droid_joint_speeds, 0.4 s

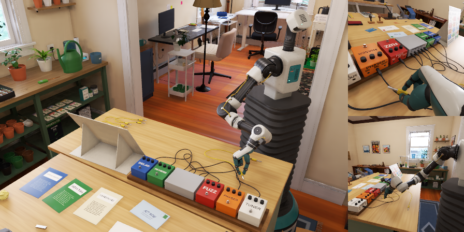R joints -10 43 107 1 -95 132, 349 -543 74, 39 -13 -91, -42 -91 -5, 0, tips 16 36 124, 16 57 126, 7 45 62, -10 43 56, -22 42 51. Torso joints 430. Base. Camera 1287 -1359 1051, -80 37 -48, 42 91 0

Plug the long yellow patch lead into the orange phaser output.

[0.50, -0.19, -0.55, -0.10, -0.24, 0.07, 1.00, 0.000, 0.000, 0.000, 0.000, 0.000, 0.000, 0.000, 0.000, 0.000, 0.000, 0.000, 0.000, 0.000, 0.000, 0.000, 0.000, 0.000, 0.000, 0.000]
